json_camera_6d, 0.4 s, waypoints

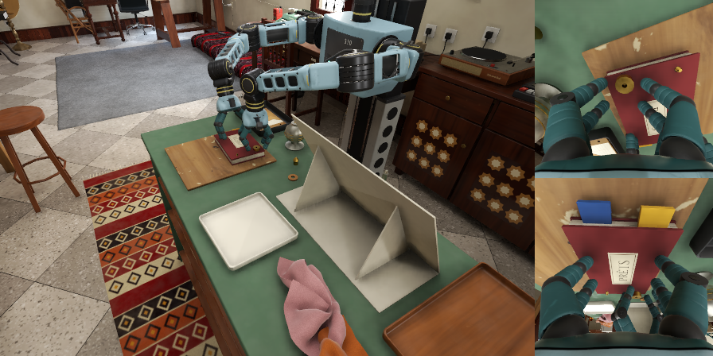R -119 -166 1119, 19 94 29, 87 -30 38, 80, tips 18 -48 131, 19 48 131, -19 48 132, -19 -48 131. L -40 -119 1068, 0 78 62, -98 12 -15, 42, tips 19 29 131, 19 -29 131, -19 -29 131, -19 29 131. Base. Camera 621, 0 -78 -62
{"right": {"position": [-0.119, -0.166, 1.119], "rotation": [-0.444, -0.183, 0.877, 0.874, -0.301, 0.380], "gripper": 0.080, "thumb": [0.018, -0.048, 0.131], "index": [0.019, 0.048, 0.131], "middle": [-0.019, 0.048, 0.132], "ring": [-0.019, -0.048, 0.131]}, "left": {"position": [-0.040, -0.119, 1.068], "rotation": [0.192, 0.611, -0.768, -0.981, 0.119, -0.151], "gripper": 0.042, "thumb": [0.019, 0.029, 0.131], "index": [0.019, -0.029, 0.131], "middle": [-0.019, -0.029, 0.131], "ring": [-0.019, 0.029, 0.131]}, "base": [0.000, 0.000, 0.000]}

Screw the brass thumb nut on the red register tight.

{"right": {"position": [-0.118, -0.158, 1.124], "rotation": [-0.444, -0.175, 0.879, 0.874, -0.303, 0.381], "gripper": 0.065, "thumb": [0.019, -0.047, 0.131], "index": [0.019, 0.042, 0.132], "middle": [-0.019, 0.049, 0.132], "ring": [-0.019, -0.048, 0.131]}, "left": {"position": [-0.042, -0.118, 1.069], "rotation": [0.192, 0.611, -0.768, -0.981, 0.120, -0.150], "gripper": 0.034, "thumb": [0.019, 0.024, 0.130], "index": [0.019, -0.021, 0.129], "middle": [-0.019, -0.020, 0.129], "ring": [-0.019, 0.020, 0.129]}, "base": [0.000, 0.000, 0.000]}
